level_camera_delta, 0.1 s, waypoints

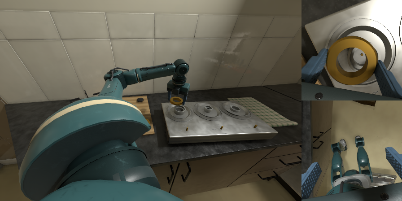R 377 15 4, 0 100 0, 50 0 -87, 110. L 155 340 499, 8 99 15, 86 0 -51, 78. Base. Head 60 34. Camera 494, 0 56 83, 100 0 0

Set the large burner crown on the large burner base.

R500500500 L519516486500500500490 B500500500 E498500
